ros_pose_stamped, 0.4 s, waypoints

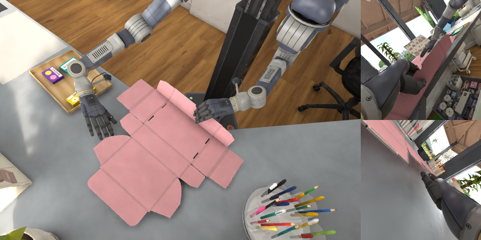R 642 -175 743, 31 30 -90, 17 91 37, 29, tips 55 104 74, 27 143 97, 4 153 102, -18 145 98, -40 123 85. L 345 97 804, 44 -33 -83, -68 48 -55, 0, tips 21 -46 121, 22 -62 126, 5 -48 124, -13 -66 119, -28 -86 110. Base. Camera 808 282 1554, -45 -26 -86, -65 75 11
right_pose: {position: {x: 0.6420, y: -0.1755, z: 0.7427}, orientation: {x: 0.112, y: 0.968, z: 0.174, w: 0.142}}
right_gripper: {position: 0.0292}
right_thumb: {thumb_x: 0.0555, thumb_y: 0.1041, thumb_z: 0.0742}
right_index: {index_x: 0.0266, index_y: 0.1435, index_z: 0.0967}
right_middle: {middle_x: 0.0044, middle_y: 0.1530, middle_z: 0.1023}
right_ring: {ring_x: -0.0177, ring_y: 0.1447, ring_z: 0.0977}
right_little: {little_x: -0.0399, little_y: 0.1226, little_z: 0.0854}
left_pose: {position: {x: 0.3450, y: 0.0965, z: 0.8045}, orientation: {x: -0.438, y: 0.852, z: -0.258, w: 0.129}}
left_gripper: {position: 0.0000}
left_thumb: {thumb_x: 0.0209, thumb_y: -0.0458, thumb_z: 0.1206}
left_index: {index_x: 0.0216, index_y: -0.0616, index_z: 0.1263}
left_middle: {middle_x: 0.0048, middle_y: -0.0484, middle_z: 0.1236}
left_ring: {ring_x: -0.0127, ring_y: -0.0664, ring_z: 0.1186}
left_little: {little_x: -0.0280, little_y: -0.0857, little_z: 0.1100}
base: {forward: 0.0000, left: 0.0000, turn_left: 0.000}

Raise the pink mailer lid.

right_pose: {position: {x: 0.6419, y: -0.1755, z: 0.7429}, orientation: {x: 0.112, y: 0.968, z: 0.174, w: 0.142}}
right_gripper: {position: 0.0296}
right_thumb: {thumb_x: 0.0552, thumb_y: 0.1038, thumb_z: 0.0745}
right_index: {index_x: 0.0266, index_y: 0.1433, index_z: 0.0971}
right_middle: {middle_x: 0.0045, middle_y: 0.1528, middle_z: 0.1025}
right_ring: {ring_x: -0.0176, ring_y: 0.1447, ring_z: 0.0978}
right_little: {little_x: -0.0399, little_y: 0.1227, little_z: 0.0854}
left_pose: {position: {x: 0.3448, y: 0.0960, z: 0.7919}, orientation: {x: -0.436, y: 0.848, z: -0.269, w: 0.135}}
left_thumb: {thumb_x: 0.0170, thumb_y: -0.0613, thumb_z: 0.1132}
left_index: {index_x: 0.0213, index_y: -0.0532, index_z: 0.1239}
left_middle: {middle_x: 0.0051, middle_y: -0.0404, middle_z: 0.1191}
left_ring: {ring_x: -0.0120, ring_y: -0.0664, ring_z: 0.1182}
left_little: {little_x: -0.0279, little_y: -0.0865, little_z: 0.1100}
base: {forward: -0.0001, left: 0.0001, turn_left: 0.000}
